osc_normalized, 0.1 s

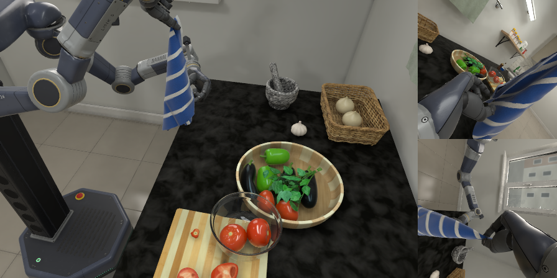R 557 106 423, 52 41 -75, -69 72 -9, 0, tips 14 40 125, 17 51 126, 6 45 63, -10 43 56, -22 42 51. L 580 150 169, -21 -96 -21, -98 21 0, 15, tips 15 -25 124, 15 -68 125, 6 -43 74, -10 -41 66, -21 -39 59. Camera 806 -631 734, -15 72 -68, 98 21 1

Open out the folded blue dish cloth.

[0.000, 0.000, 0.000, 0.000, 0.000, 0.000, 0.99, 0.000, 0.000, 0.000, 0.000, 0.000, 0.000, 0.000, 0.000, 0.000, 0.000, 0.000, 0.000, 0.000, 0.000, 0.000, -0.006, -0.020, -0.003, 0.000, 0.000, 0.000, 0.88, 0.000, 0.007, 0.001, -0.004, -0.008, 0.002, 0.000, 0.000, 0.000, 0.000, 0.000, 0.000, 0.000, 0.000, 0.000]
